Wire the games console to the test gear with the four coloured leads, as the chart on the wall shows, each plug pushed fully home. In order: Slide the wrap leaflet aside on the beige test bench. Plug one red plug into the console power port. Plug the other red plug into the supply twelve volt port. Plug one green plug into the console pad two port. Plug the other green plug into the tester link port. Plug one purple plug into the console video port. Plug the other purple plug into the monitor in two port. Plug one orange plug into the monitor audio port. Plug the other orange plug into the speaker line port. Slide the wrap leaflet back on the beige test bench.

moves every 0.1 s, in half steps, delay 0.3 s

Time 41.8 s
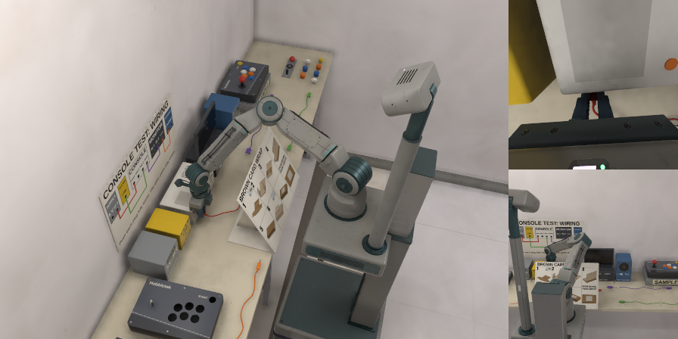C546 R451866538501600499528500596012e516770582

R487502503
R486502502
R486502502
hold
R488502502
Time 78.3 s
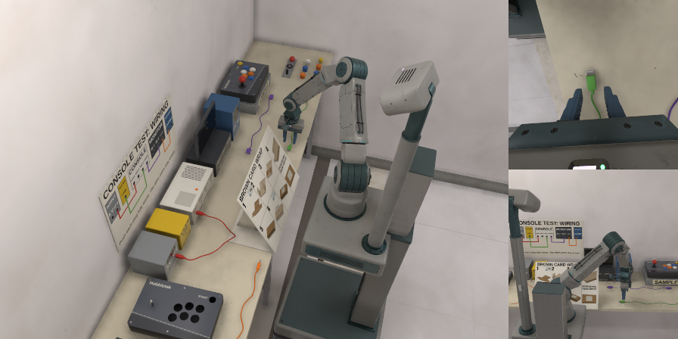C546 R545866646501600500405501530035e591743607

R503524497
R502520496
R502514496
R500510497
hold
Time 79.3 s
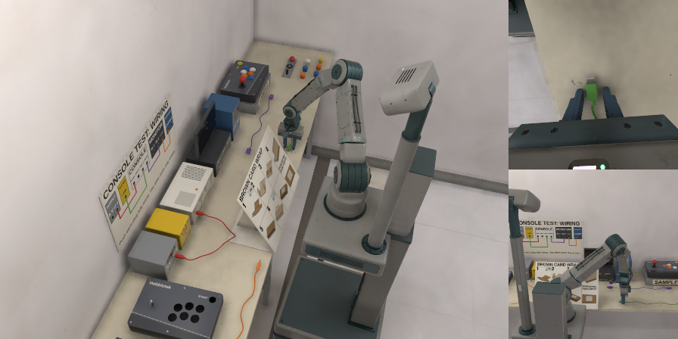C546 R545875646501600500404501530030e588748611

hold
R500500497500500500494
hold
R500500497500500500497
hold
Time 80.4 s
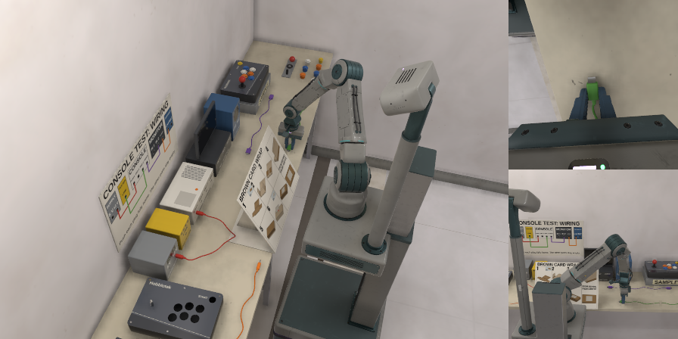C546 R545875646501600500404501530017e588748611

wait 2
R500494497
R497486497500502500500
R493474498500504500500
R487464497500506500500
R479452499500508500500
R469448500500512500500
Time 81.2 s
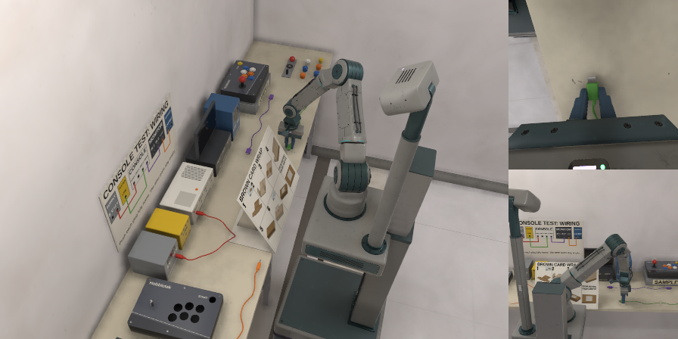C546 R545873646501600500405501530017e588746610

R459454501500516500500
R452464501500520500500
R442470502500522500500
R433474501500524500500
R428476501501524502500e460512505
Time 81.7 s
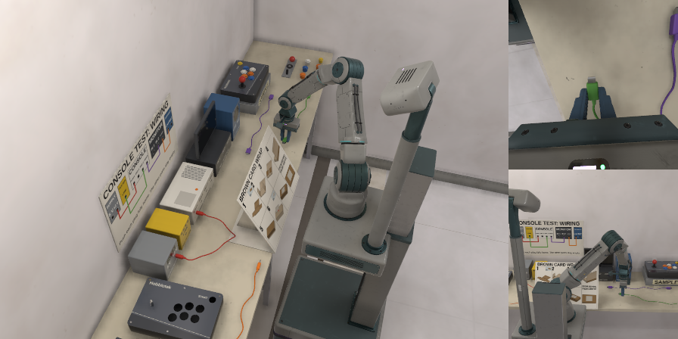C546 R538863647501600500408501538017e586742606

R425480500501524502500e458514506
R427482496500524500500e455516506
R428486495500524500500
R436488488501522502500
R445492484501520502500
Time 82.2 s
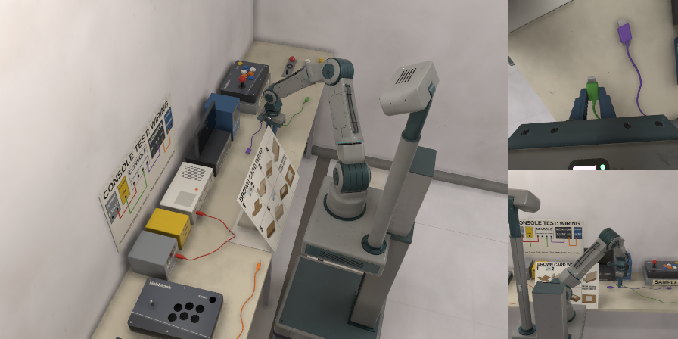C546 R519855648501600500419501558017e574743605

R451494476500516500500
R455496467500512500500
R454498457500510500500
R455498452500508500500
R451498444500508500500
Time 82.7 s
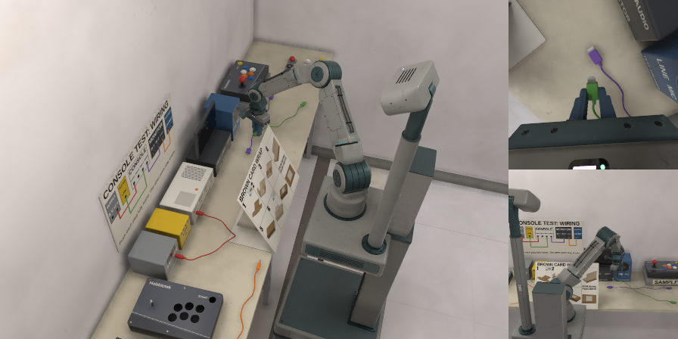C546 R504853644501600499430501571017e564744603

R453496440500508500500
R456496435500510500500
R458498434500510500500
R461500431501508502500
R464500431500508500500
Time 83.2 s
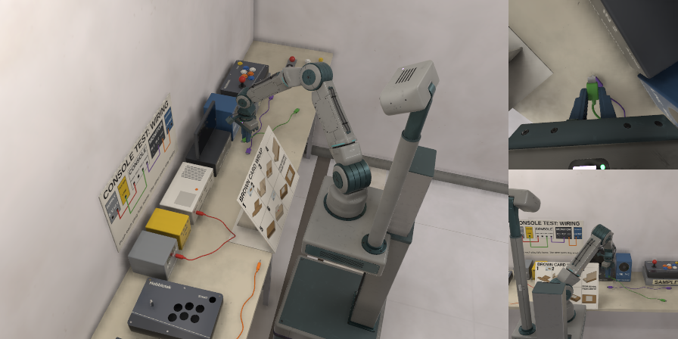C546 R492852632501600499436501577017e556742598

R472500432500514500500
R473500434500520500500
R475502432500524500500
R476504431500526500500
R476506431500530500500
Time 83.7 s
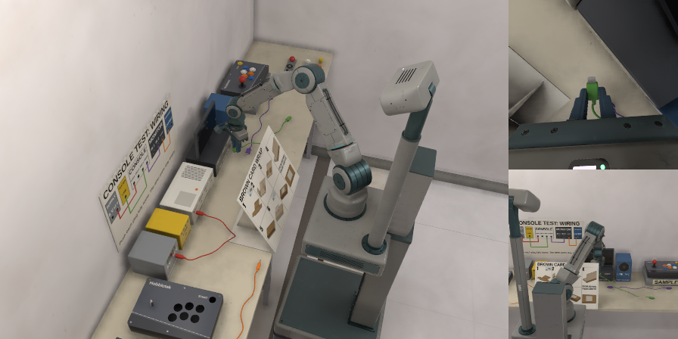C546 R483852616501600499442501582017e549740592

R477506428500530500500e477498472
R477508428500530500500e475498474
R478510430500530500500
R478510433500530500500
R479512434500530500500
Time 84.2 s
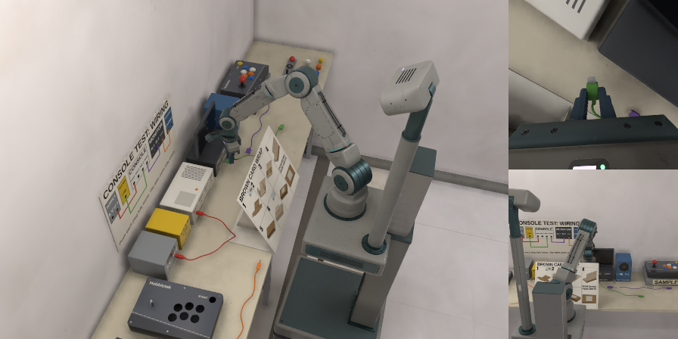C546 R476853598501600499466501594017e541738581

R477512435500530500500
R479514437500530500500
R477516435500532500500
R477520435500534500500
R477524438500534500500
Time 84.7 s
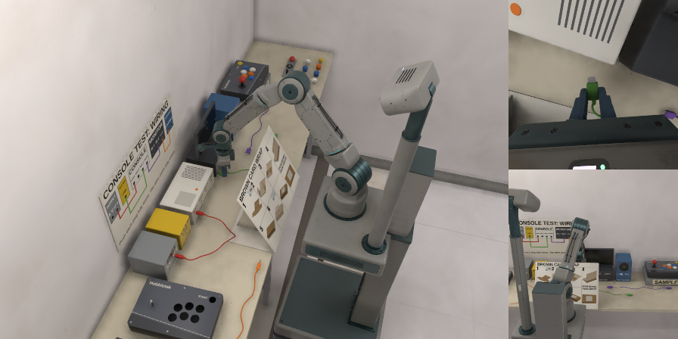C546 R470856582500600499492501600017e534738572

R476530447500534500500
R482530466501528502500
R489528483501520502500
R493522495
R493516498
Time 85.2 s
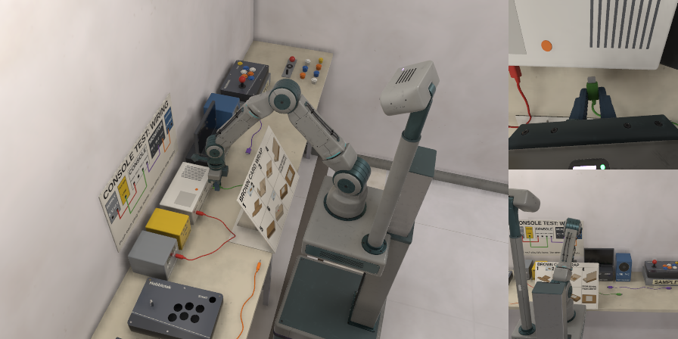C546 R465861568500600499519501598017e527740564

hold
hold
R502500499
hold
hold
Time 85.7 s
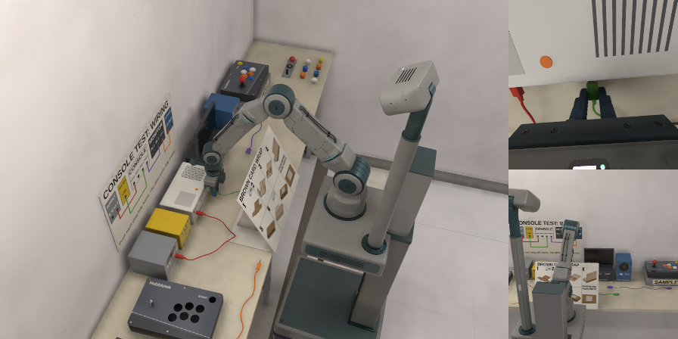C546 R462866566500600499527501596017e523743562

hold
R499500498
R496500498
R496500498
R497500497
R499500498
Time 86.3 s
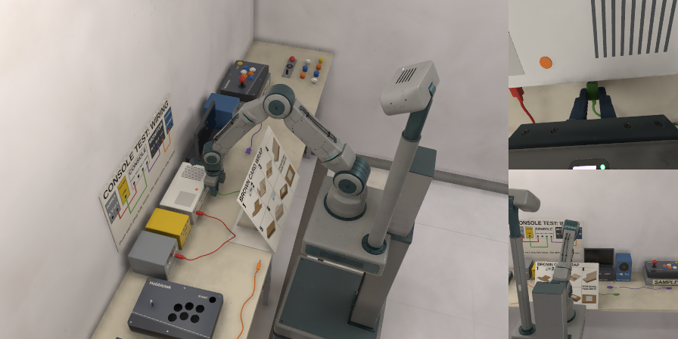C546 R462866567500600499527501596017e523743563

hold
R499502498
R499502498
R497500500
R497500500
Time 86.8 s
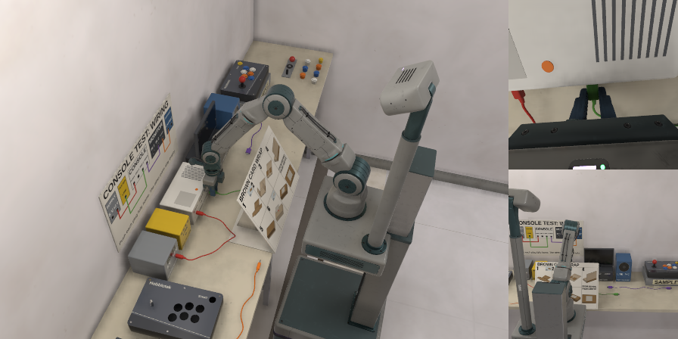C546 R461866567500600499527501596017e523744563

hold
R497502497
hold
R497500500
R497500500
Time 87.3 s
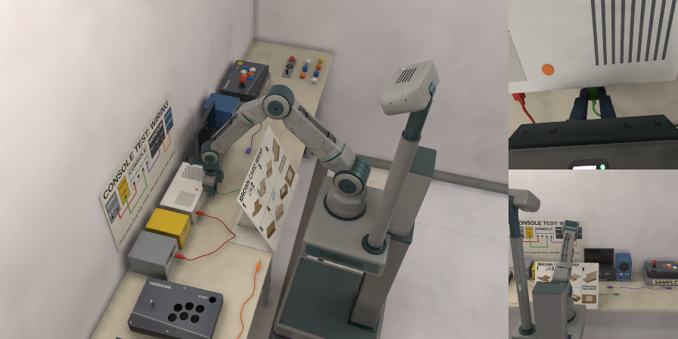C546 R461866567500600499527501596017e522744563

hold
R496500498
hold
hold
hold
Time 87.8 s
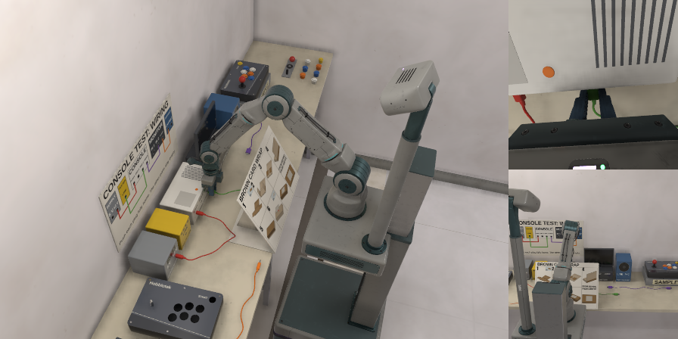C546 R460866567500600499527501596017e522745563

R496500498
hold
R494500499
R493502498
R492502499
hold
R492502499
hold
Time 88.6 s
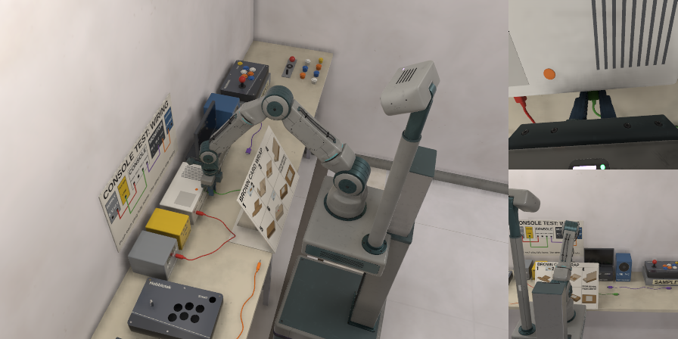C546 R460866567501600499527501596017e522745563

R490502501
hold
R488502502
hold
R487500503
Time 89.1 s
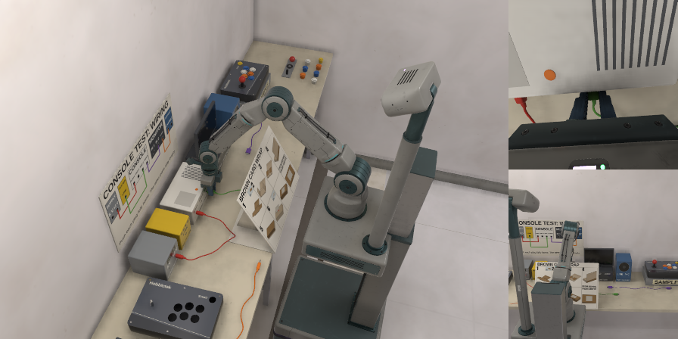C546 R459866567501600499527500596017e521746563

hold
R484502503501500502500
hold
R484502503
hold
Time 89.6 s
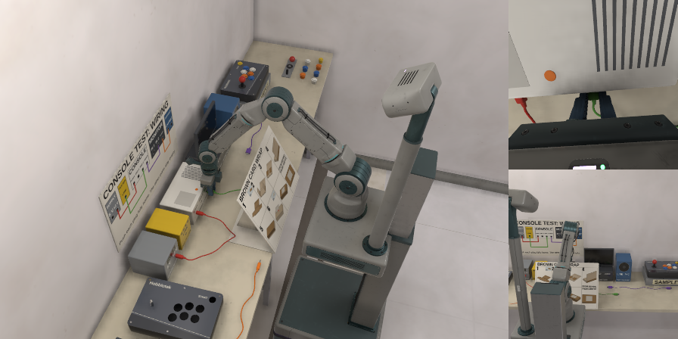C546 R459865567501600499527501596017e521746564

R487502503
hold
R487502503
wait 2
R488502502
R493502501
R496502501
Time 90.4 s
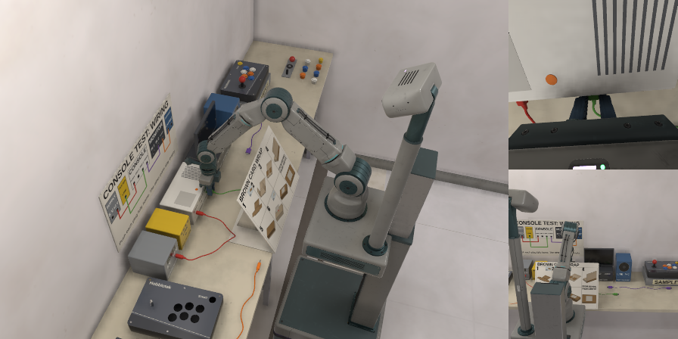C546 R458865568502600499528500596017e520747564

R497500500
R500500500
R502500499
R503500497
hold
hold
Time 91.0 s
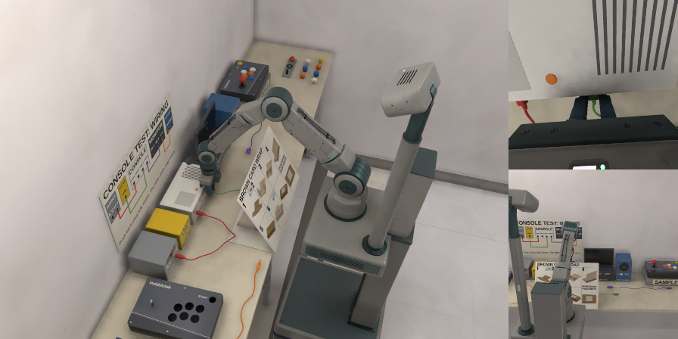C546 R458866568501600499527500596017e521746563

R506500498
hold
hold
hold
hold
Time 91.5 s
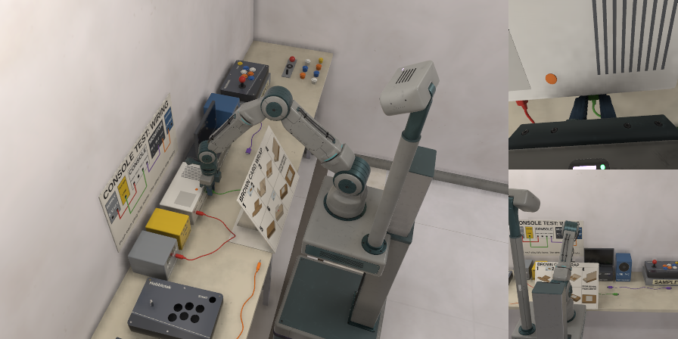C546 R458866568500600499527501596017e521745563

R504500499500502500515
R502500499500502500517
hold
hold
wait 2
R503490497
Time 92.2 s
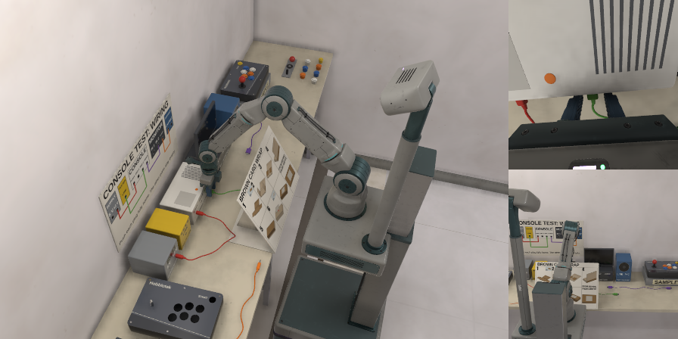C546 R458865568500600499528501596034e521745563

R502478499
R503460497
R503448497
R510446502500508500500
R517454512500518500500
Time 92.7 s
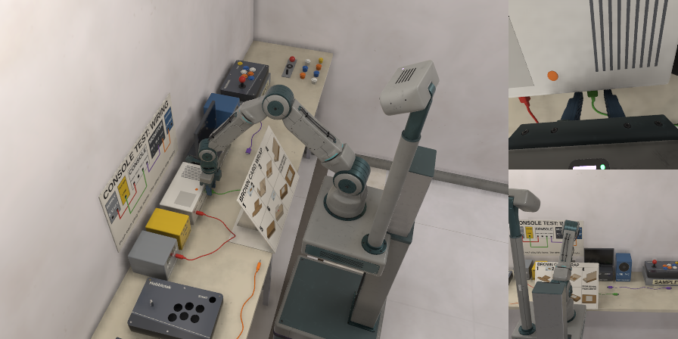C546 R459862568500600499528501596034e522744563

R531466531500528500500
R542476551500532500500
R549486566500534500500e537482529
R548494570499536498500
R542498566500536500500
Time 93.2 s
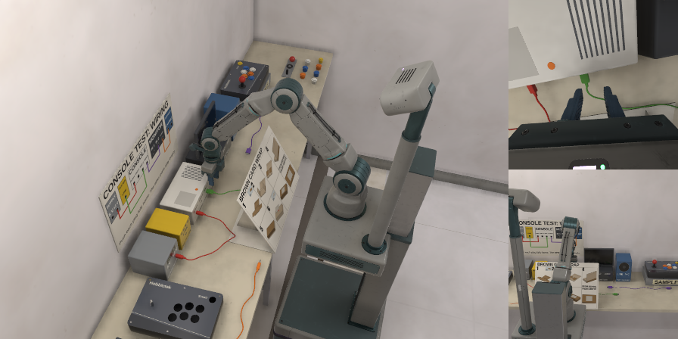C546 R464850574500600499544501590034e531735562

R538502562502536499500
R534502560502534499500
R533502561500534500500
R531502562500534500500
R533504561500536500500
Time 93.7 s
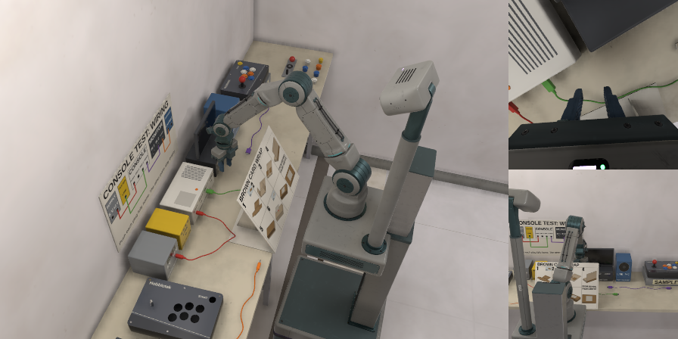C546 R474850591500600499569501572034e537733568

R531506562500536500500
R531506562500534500500
R531506562500534500500
R531506560500536500500
R533504561502536499500
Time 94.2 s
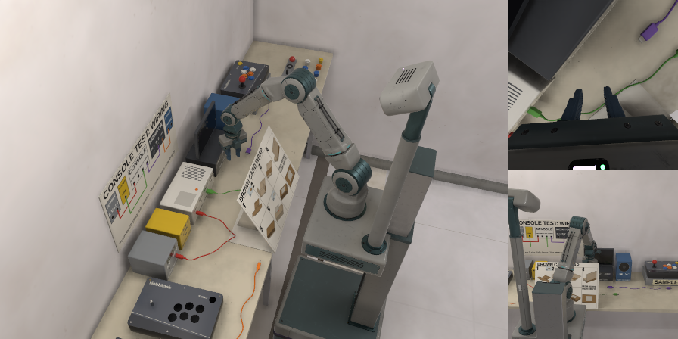C546 R482850608500600499588501548034e540734573

R533504558503534500500
R535504557501534502500
R536506559500536500500
R540508560500536500500
R544510559500534500500
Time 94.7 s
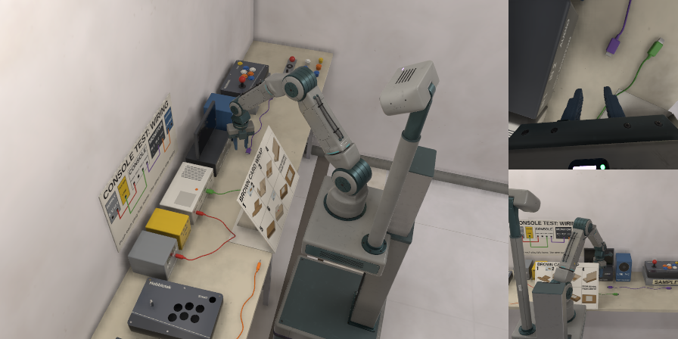C546 R489851622499600500598501521034e541736577

R550510560500534500500
R553512557502534499500
R557518549502534499500
R556522536501534502500
R557524518501530502500e520506525
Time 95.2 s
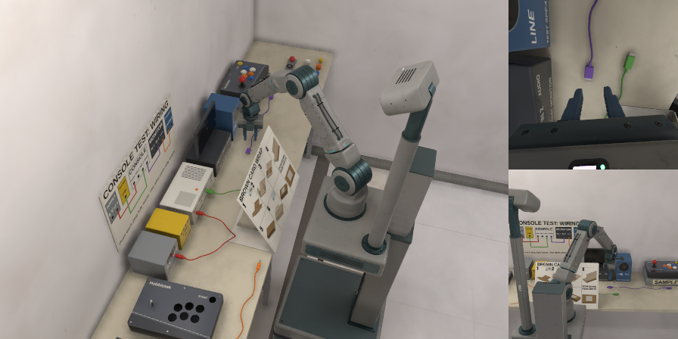C546 R502854639500600499599500487034e544739585

R557530499500524500500
R551534486500514500500
R546534480
R535526479
R523518484
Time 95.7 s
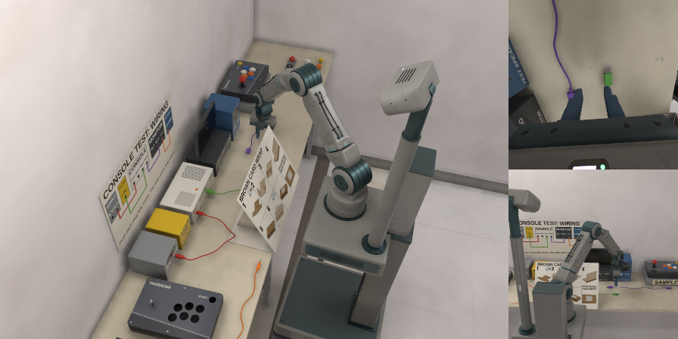C546 R515861644499600499594501465034e548740589

R511510491
hold
hold
hold
R502502496
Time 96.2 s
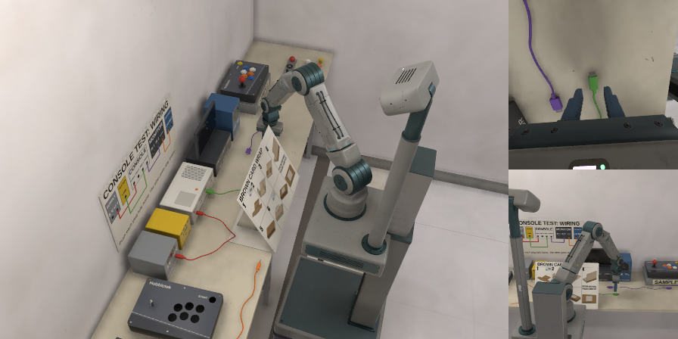C546 R520865641499600500594501465034e549739590

R502506496
R499512496
R499516496
R499522496
R502526496500498500497
R502530496
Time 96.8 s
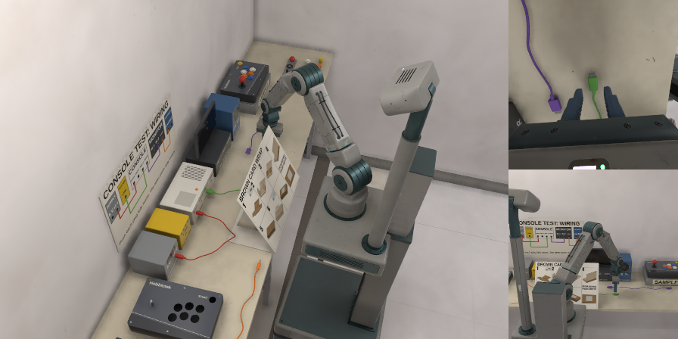C546 R520867641499600500594501465034e548740591

R499528496
R501524494500498500500
R502518496
R503512497
R500508497
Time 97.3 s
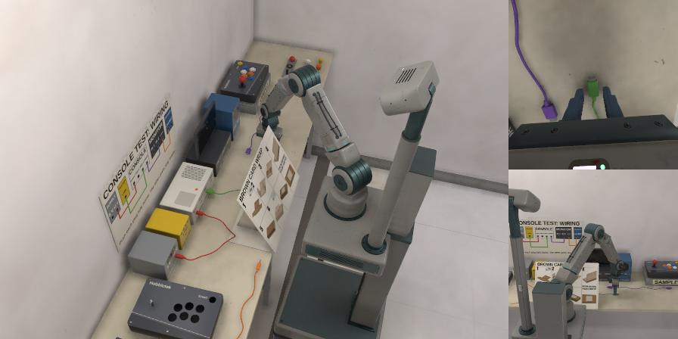C546 R520873640499600499594500466031e546744593

hold
R500502497
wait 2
R502500496503500500493
hold
R500500497500500500500
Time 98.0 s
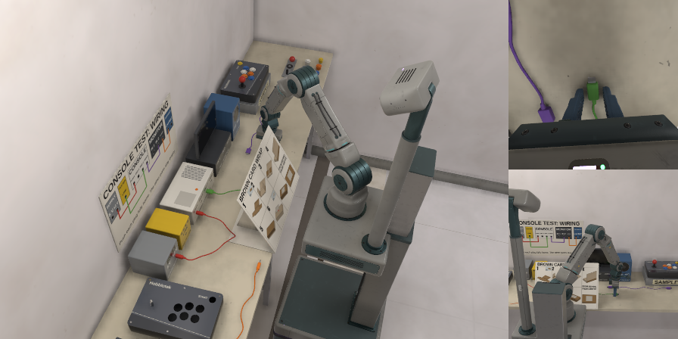C546 R520875640499600499594500466031e546745594

hold
R502502499500500500493
hold
hold
hold
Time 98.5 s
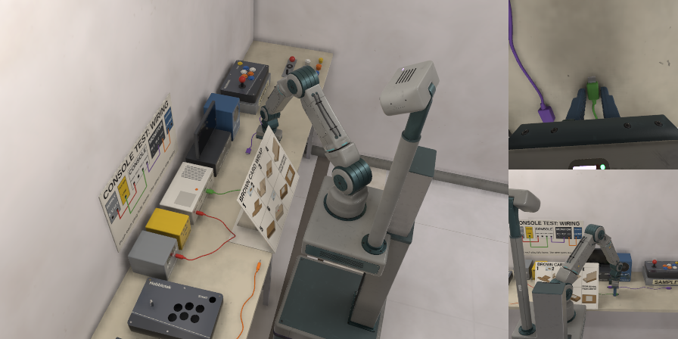C546 R520875640499600500594500466018e546745594

R500500497500500500491
R500500497500500500491
R500500497500500500491
hold
hold
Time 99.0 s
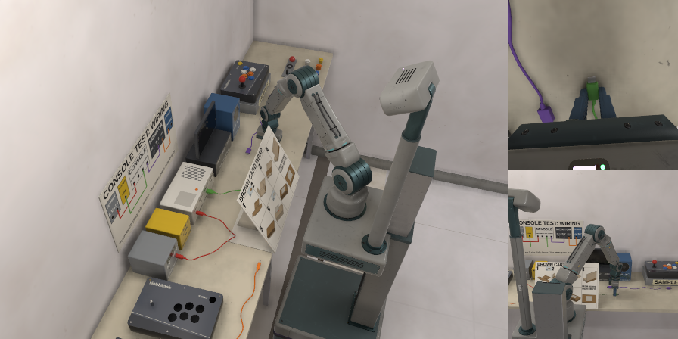C546 R520875640499600500594500466017e546745594

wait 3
R497496500500498500500
R493490501
R484480500500496500500
R476472499500494500500
R466460500501490502500
R459456498501488502500
R457456492500484500500
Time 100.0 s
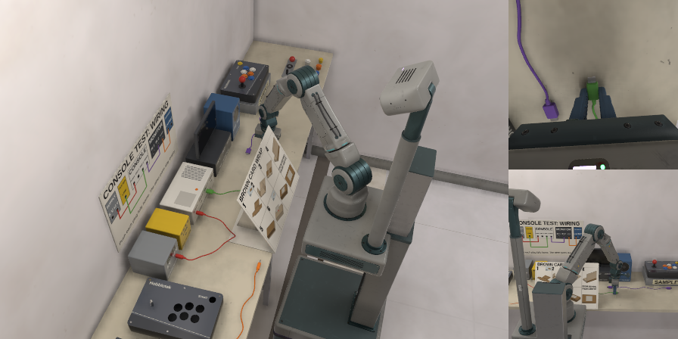C546 R518873640500600499595500468017e545745593

R454462486500478500500
R452464480500474500500
R449468473500470500500
R446470464500470500500
R447472458500468500500
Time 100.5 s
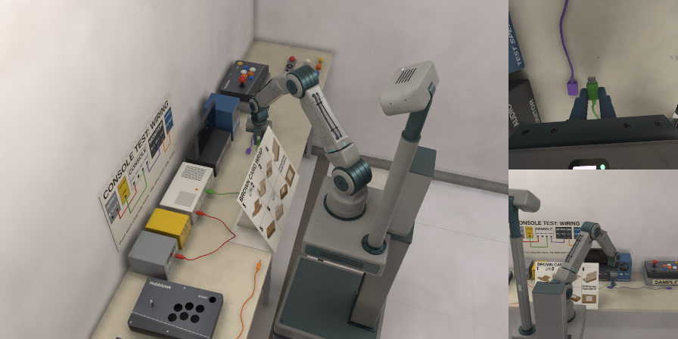C546 R506861639499600500599501485017e544741587

R450474453500468500500
R452474449500468500500
R458476446500470500500
R465476446500470500500
R475476445500472500500
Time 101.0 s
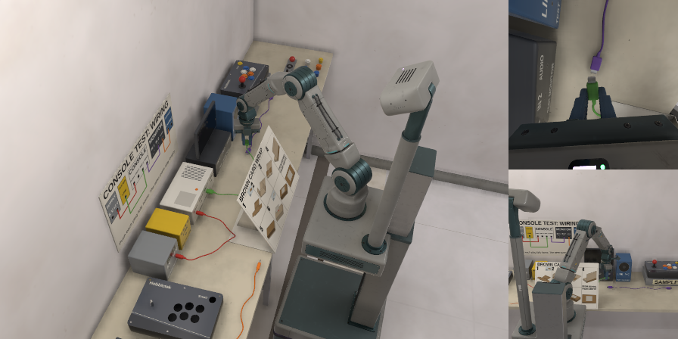C546 R492854628500600499599500513017e541738581

R480476444500472500500
R480476441500474500500
R477474441500474500500
R478474440500476500500
R478474440500476500500e510486484
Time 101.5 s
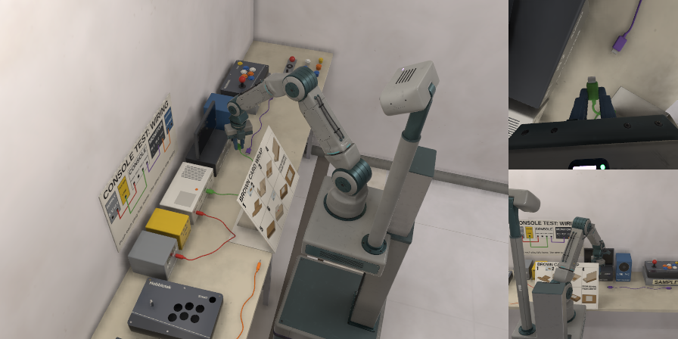C546 R485848615500600499593500537017e541734574

R479474437500474500500
R479474437500474500500
R477476435500474500500
R477478435500476500500
R477480435498476501500
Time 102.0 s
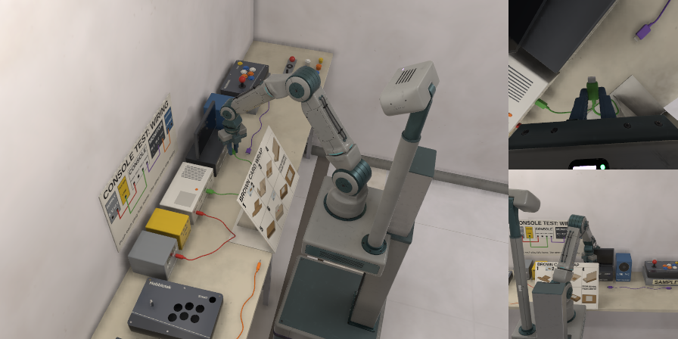C546 R479841600500600499582500557017e543729568

R477480435498476501500
R477482435500474500500
R479486434500474500500
R479490434500474500500
R480490436500476500500
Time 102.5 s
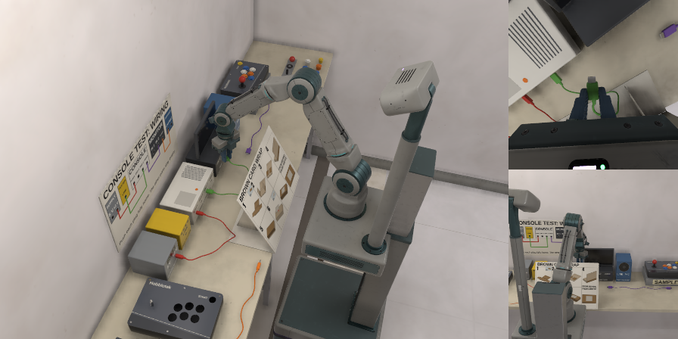C546 R473835584500600499568501573017e543727562

R477494435500476500500
R477498435500478500500
R479502434500482500500
R481504433500488500500
R481506430500490500500
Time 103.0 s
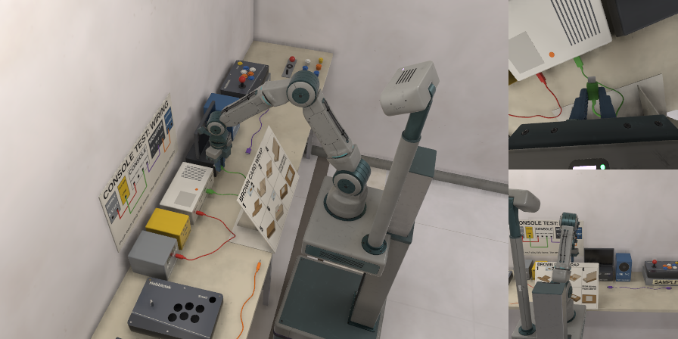C546 R468833568500600499551501586017e541727557

R480508429500492500500
R480510429501490502500
R480510429501490502500
R480514429500490500500
R481516430500492500500
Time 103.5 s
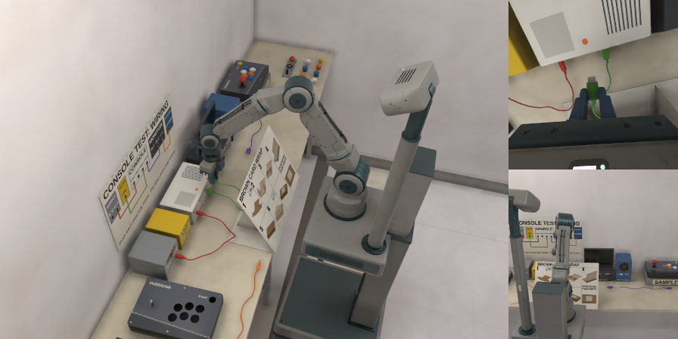C546 R463834553500600499543501590017e537728552

R481518433498492501500
R480518436498490501500
R481520440500490500500
R478522445500490500500
R479526450500492500500e473520486
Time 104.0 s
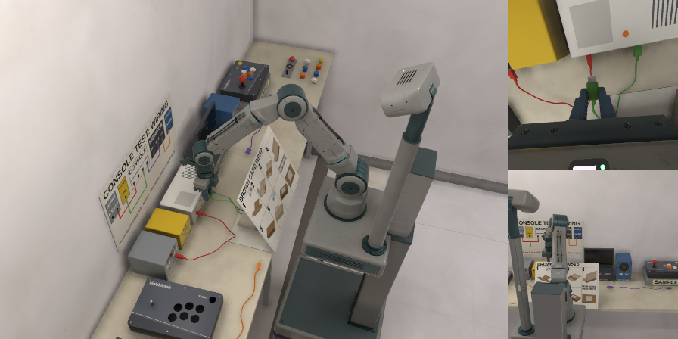C546 R458838535500600499535501594017e531731546

R479526450500492500500
R482534453
R482542453
R481552456
R481560459
